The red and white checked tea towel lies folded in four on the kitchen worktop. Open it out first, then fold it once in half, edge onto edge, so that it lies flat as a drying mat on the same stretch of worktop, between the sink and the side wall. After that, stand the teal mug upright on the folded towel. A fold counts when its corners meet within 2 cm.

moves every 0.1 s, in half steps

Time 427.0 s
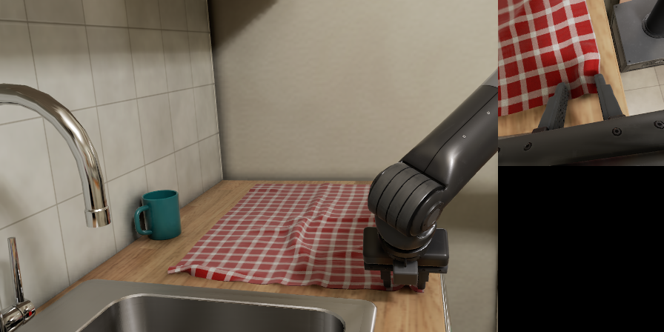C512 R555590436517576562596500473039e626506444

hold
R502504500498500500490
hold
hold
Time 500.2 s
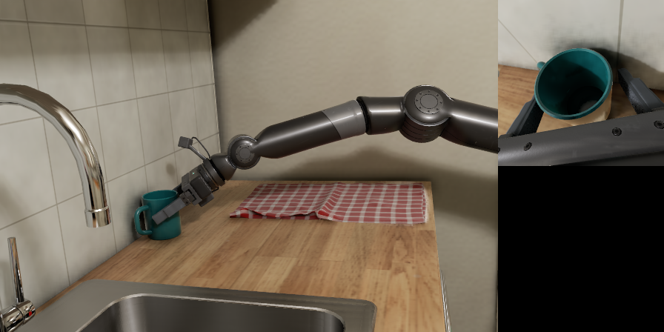C512 R444579517414551489487500599098e594537527

hold
R500500502500502502462
hold
R500500500500500500500
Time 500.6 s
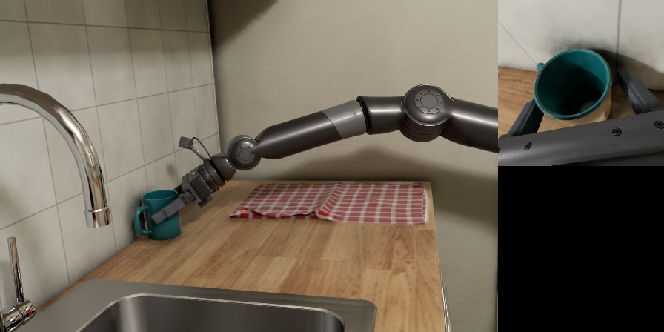C512 R444579517414550490488500599096e594537527

hold
hold
hold
hold
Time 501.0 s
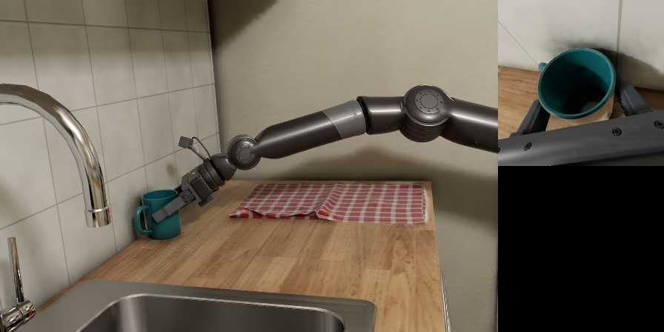C512 R444579517414550489488500599078e594537527

hold
R513472506
R526448514
R541438525500502500500
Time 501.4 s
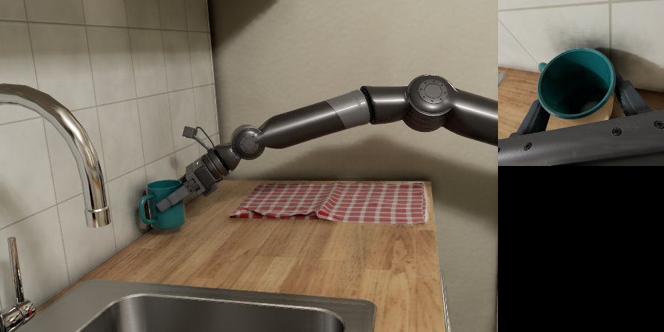C512 R447574518414550490488500599078e596532529

R551458533500504500500
R567472547500506500500
R578488557500508500500
R583496564500510500500
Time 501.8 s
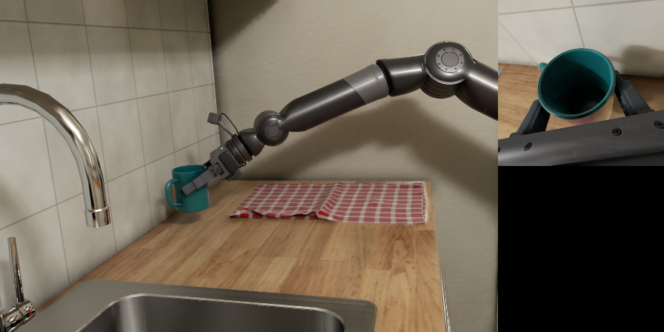C512 R462569529414550494493500600078e608515535

R585498564500512500500
R585498564498512500500
R585496562500510500500
R585496564500510500500
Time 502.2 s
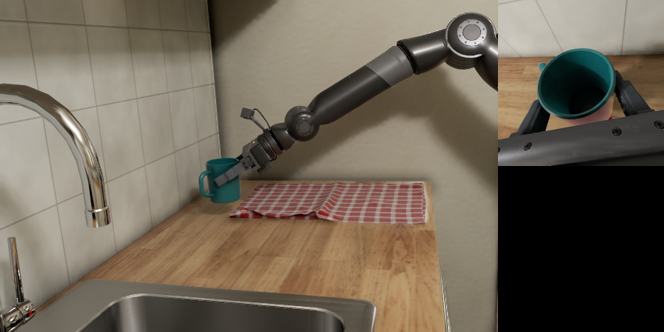C512 R480568543413550501501500600078e621501537

R583496564500510500500
R582498566500512500500
R583498564500512500500
R581500562500510500500
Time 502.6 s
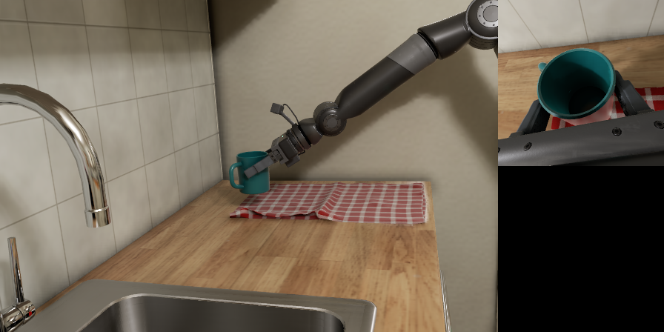C512 R498568557414550509510500599078e633491539

R576508559500510500500e544472503
R563518547e532482505
R549528536
R536534528
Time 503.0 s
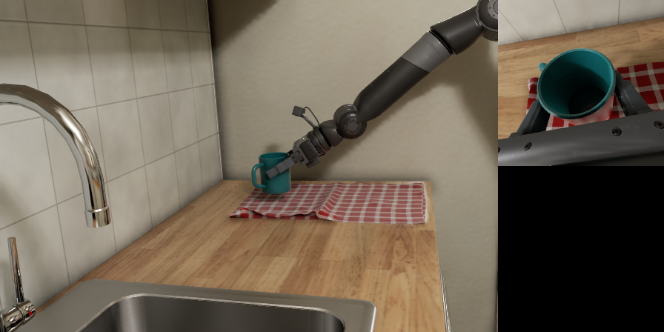C512 R511573567414550512513500599078e641487541

R524534516
R513528508
R505520505
hold
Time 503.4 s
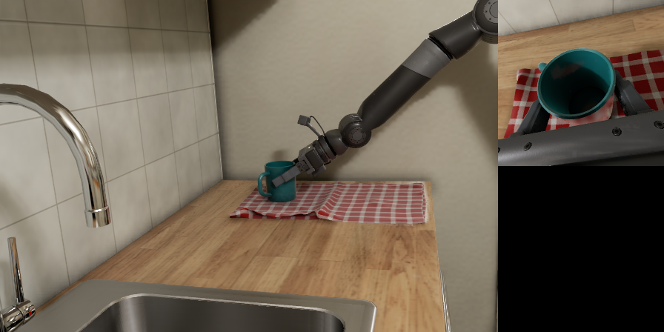C512 R513579569414550511513500599078e641488543

hold
R500498498
hold
hold
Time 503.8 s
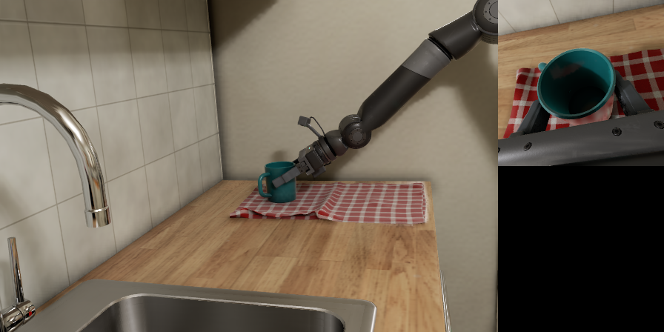C512 R513579568414550511513500599078e640488543

hold
R500500500500500500528
hold
R500500500
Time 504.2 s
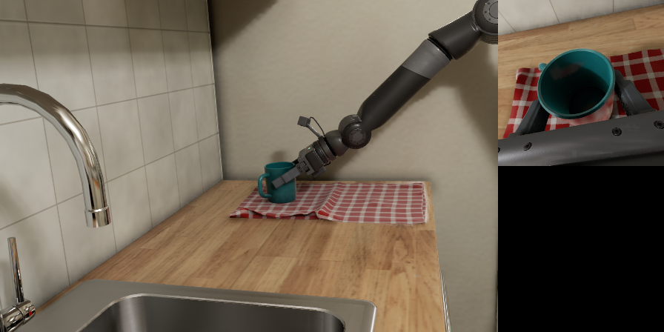C512 R513579568414550512513500599085e640489543

hold
hold
hold
R506498499
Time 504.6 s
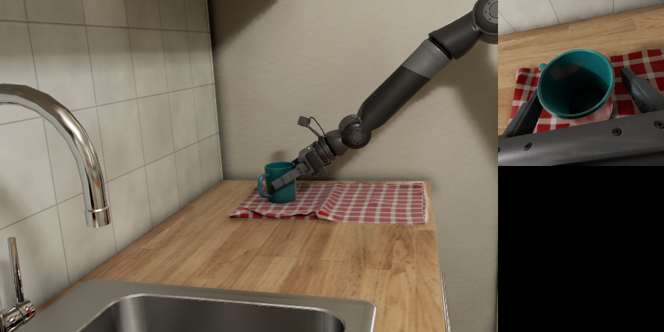C512 R513579568414550511513500599106e640489543

R531482495
R560462492
R577452490
R579452488500500498500
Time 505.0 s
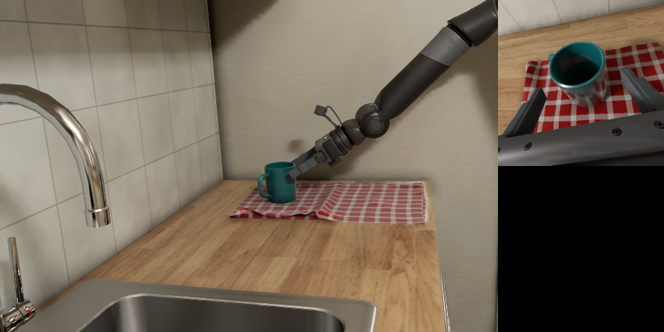C512 R524573567414550512514500599106e650482540

R578450480499500494500
R574446471498500489500
R562452468496502485500
R550456470497502483500
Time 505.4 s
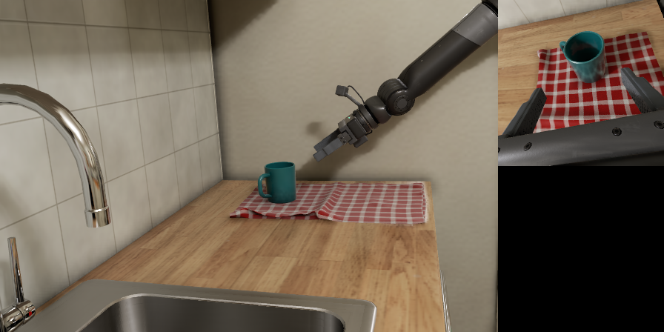C512 R540562561419557512515500599106e668474535

R543458473497502483500
R550452470497502483500
R559444459497502479500e580496509
R569438452496502477500e578494496
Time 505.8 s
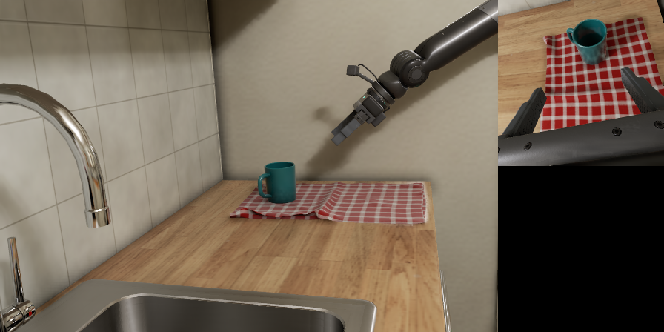C512 R551551553428568512516500599106e684473539

R571434449496502475500
R562444457496500477500
R532470477
R509492493
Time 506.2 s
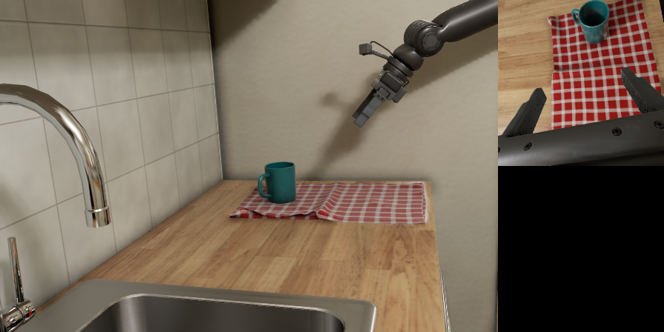C512 R561543546437577511517500599106e696473537

hold
hold
hold
hold
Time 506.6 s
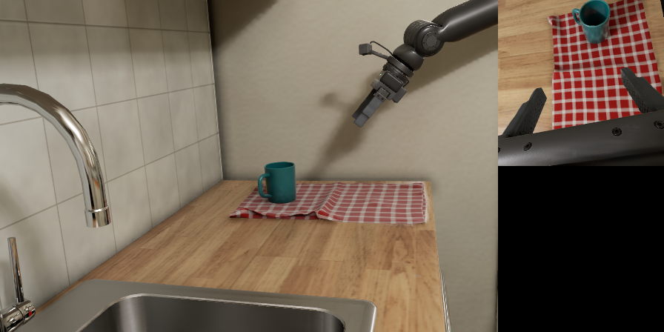C512 R561543546437577511517500599106e696473538

R498500502
hold
hold
hold
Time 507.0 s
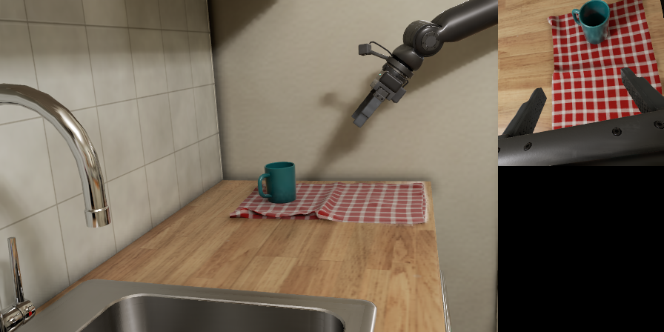C512 R561543546437577511517500599106e696473538

hold
hold
hold
hold
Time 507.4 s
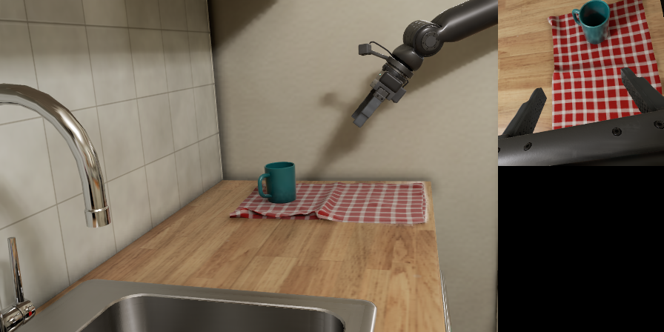C512 R561543546437577511517500599106e696473538

hold
hold
hold
hold
